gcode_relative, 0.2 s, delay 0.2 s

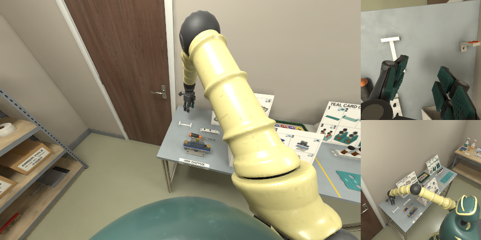R 893 -287 140, 7 -5 -100, 63 -78 9, 56. Camera 131 -21 750, 71 -18 -68, -24 -97 0

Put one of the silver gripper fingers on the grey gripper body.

G91 G1 X37.5 Y-4.1 Z-5.3 A-1.2 B-0.3 C5.8 S55.6
